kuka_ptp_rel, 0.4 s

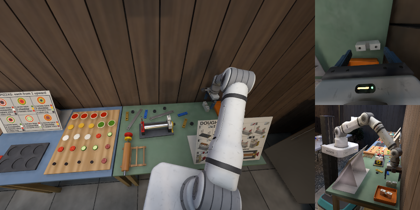R joints 10 61 70 0 49 61, 723 -112 73, 0 0 -100, 94 34 0, 98. Torso joints 602. Base. Camera 0 166 810, 64 13 -76, 20 -98 0

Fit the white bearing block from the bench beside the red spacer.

PTP_REL {A1 -0.12, A2 1.24, A3 -0.31, A4 -0.01, A5 -0.92, A6 0.12}
